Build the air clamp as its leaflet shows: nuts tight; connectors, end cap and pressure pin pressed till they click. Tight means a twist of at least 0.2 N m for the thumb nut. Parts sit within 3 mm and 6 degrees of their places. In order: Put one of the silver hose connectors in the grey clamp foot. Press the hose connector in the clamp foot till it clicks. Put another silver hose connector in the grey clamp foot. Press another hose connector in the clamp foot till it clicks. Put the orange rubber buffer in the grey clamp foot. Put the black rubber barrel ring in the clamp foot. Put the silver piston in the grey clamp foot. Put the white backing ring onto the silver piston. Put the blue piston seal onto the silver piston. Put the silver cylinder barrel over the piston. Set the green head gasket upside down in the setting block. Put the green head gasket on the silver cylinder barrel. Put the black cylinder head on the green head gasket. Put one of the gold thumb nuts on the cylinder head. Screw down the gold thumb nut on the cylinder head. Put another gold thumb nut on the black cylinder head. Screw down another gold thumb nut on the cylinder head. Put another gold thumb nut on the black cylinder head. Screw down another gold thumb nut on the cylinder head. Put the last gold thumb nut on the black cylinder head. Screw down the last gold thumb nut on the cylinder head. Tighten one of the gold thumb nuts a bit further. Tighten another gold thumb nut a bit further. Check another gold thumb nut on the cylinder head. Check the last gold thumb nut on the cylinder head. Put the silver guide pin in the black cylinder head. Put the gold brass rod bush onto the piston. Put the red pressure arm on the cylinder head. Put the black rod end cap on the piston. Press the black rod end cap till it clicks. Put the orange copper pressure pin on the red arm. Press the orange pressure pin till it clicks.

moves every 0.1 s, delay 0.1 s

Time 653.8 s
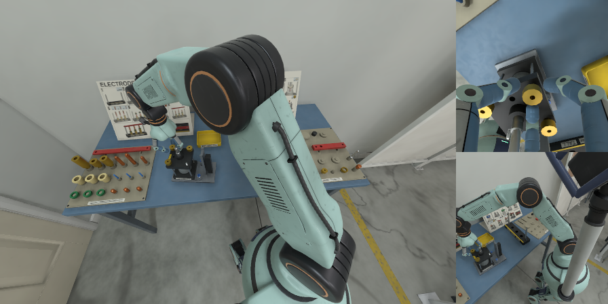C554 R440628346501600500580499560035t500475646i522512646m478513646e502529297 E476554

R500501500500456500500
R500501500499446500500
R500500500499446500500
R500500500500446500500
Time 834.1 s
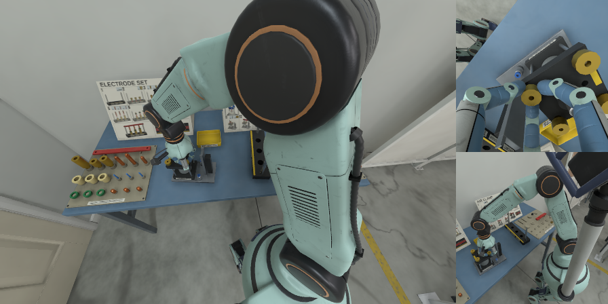C554 R458629328500600499471501596018t500482646i514508646m485509647e515517285 E476554

R499499500500513500500
R499499500500504500500
hold
hold
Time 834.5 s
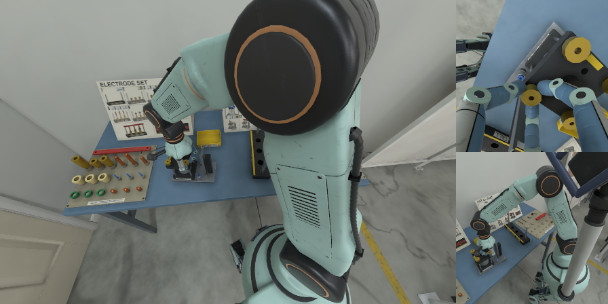C554 R458629328500600499489501599018t500482646i514508646m485509647e515517285 E476554

Ri480490488m520486487
hold
R499499499t500508497i490494495m511493495
Rt500501500i500499500m501501500
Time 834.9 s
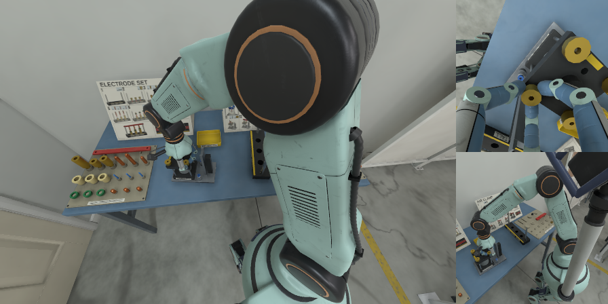C554 R457629328500600499489501599019t500482646i514509646m485509647e515517285 E476554

R500499499t500498500i502501500m499501500
Rt500496499i504502499m497502499
Rt500492500i507503500m494504499
Rt500494500m494503499
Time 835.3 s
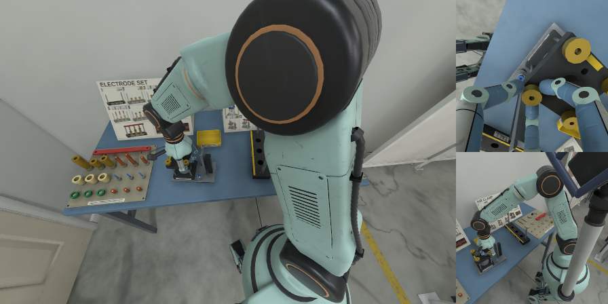C554 R458628328500600499488501599025t500479646i517510646m482511647e515517285 E476554

hold
Rm499500500
R500500500500487500500
R500500500500465500500
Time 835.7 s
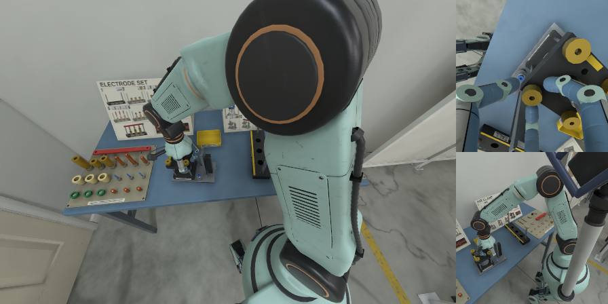C554 R458628328500600499481501598035t500474646i522512647m477513647e515517285 E476554

R500500500500450500500
R500500500500446500500
R500500500500445500500
R500500500500445500500
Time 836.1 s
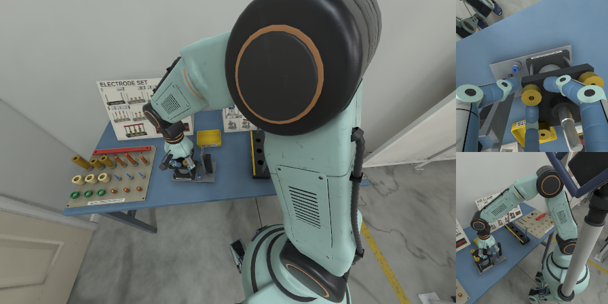C554 R458628328500600500423500564035t500474646i522512647m478513647e515517285 E476554

R500500500500458500500
R500500500500480500500
hold
hold
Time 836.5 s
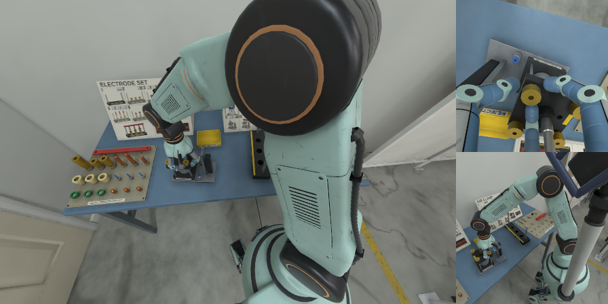C554 R458628327500600500402500520035t500474646i522512647m478513647e515517285 E476554

R500500500500500500500
hold
Rt500504500i495498500m504497500
hold
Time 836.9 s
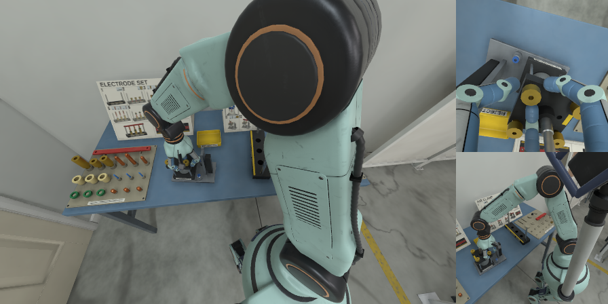C554 R458628327500600500402500520034t500475646i522512647m478512647e515517285 E476554

Rt500504500i495497500m505497500
Rt500504500i495497500m505498500
Rt500504500i495497500m505498500
Rt500504501i495497500m501500500
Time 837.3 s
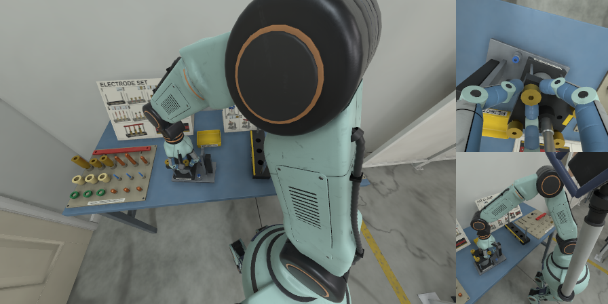C554 R458628328500600500402500520023t500480646i516509647m483510647e515517285 E476554

Rt500503498i494497497m506497497
Rt500508496i488493493m513493493
R500501501500504500500t500511494i485491491m516491491
R500500501500516500500
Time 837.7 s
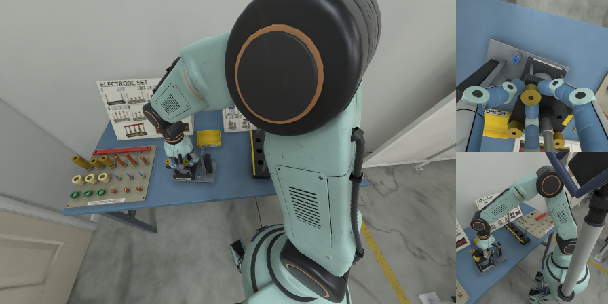C554 R457629328500600500402500521020t500481646i514508647m484509646e515517285 E476554

R500500500500530500500
R500500500500542500500i486493492m513490493
R500500500500550500500t500511495i484493491m514489492
R500500499500553500500t500513494i482492489m516488490
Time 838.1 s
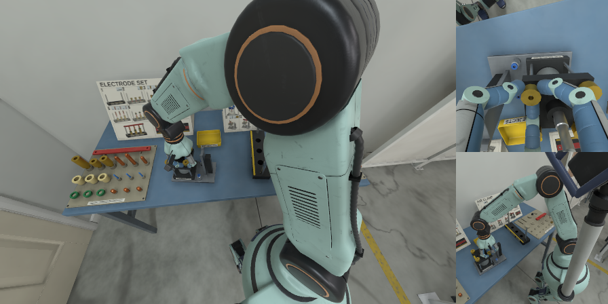C554 R457629328500600499424500566019t500481646i515507647m485510646e515517285 E476554

R500500499500550500500t500514493i480491488m518487489
R500500499500540500500t500514493i480490488m519487488
R500500499500527500500
R500499499500513500500
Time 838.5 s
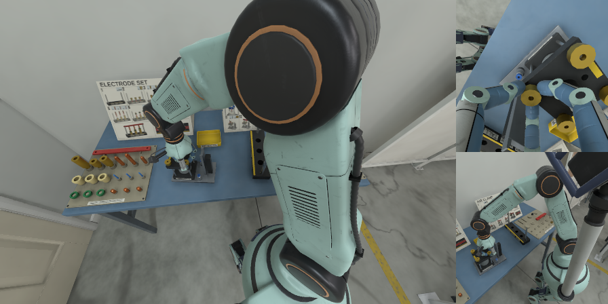C554 R457629328500600500481500598019t500482646i514508646m485509646e515517285 E476554

R500499499500504500500
hold
hold
hold
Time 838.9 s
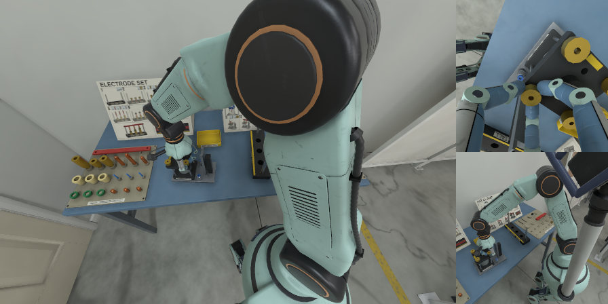C554 R458629328500600500489500599019t500482646i514508646m485509646e515517285 E476554

hold
R500500499t500508496i489494494m511492494
Rt500501500i499499500m501499500
Rt500498500i502501500m498501500
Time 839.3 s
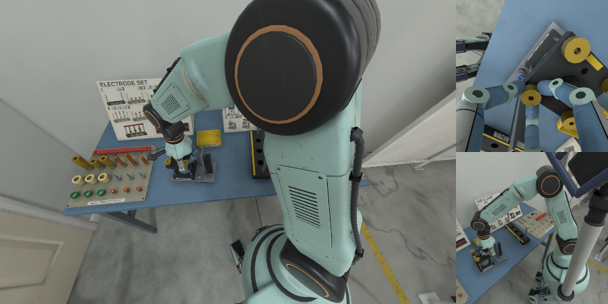C554 R458629328500600500489500599019t500482646i515508646m485510646e515517285 E476554

Rt500496500i503502500m497502500
Rt500494500i506504500m495502500
Ri507504500m494502500
Ri505503500m496501500
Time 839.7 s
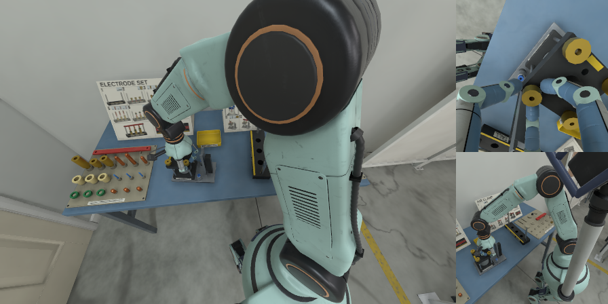C554 R458629328500600500488500599030t500476646i519511647m480512647e515517285 E476554

Ri502501500
R500500500500489500500
R500500500500468500500
R500500499500451500500
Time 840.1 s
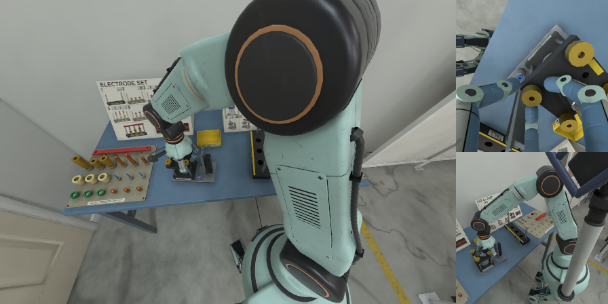C554 R458629328500600500475500597035t500475646i523513647m477513647e515517285 E476554

R500500499500446500500
R500500500500445500500t500499501
R500500501500445500500
R500500501500456500500
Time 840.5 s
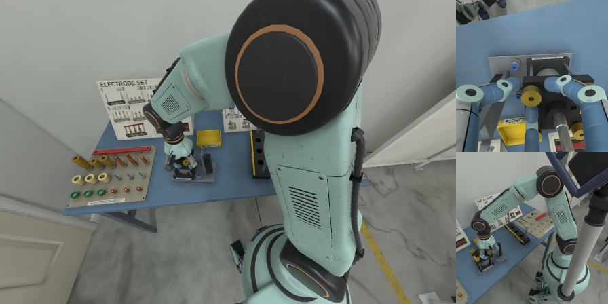C554 R457629327500600500412500548036t500474647i523513647m477513647e515517285 E476554

R500500500500477500500
hold
hold
hold
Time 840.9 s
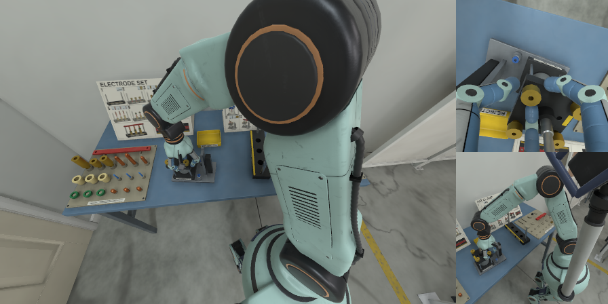C554 R457629327500600500402500519036t500474647i523513647m477513647e515517285 E476554

hold
Rt500506500i495497500m504498500
hold
Rt500506500i495497500m504498500
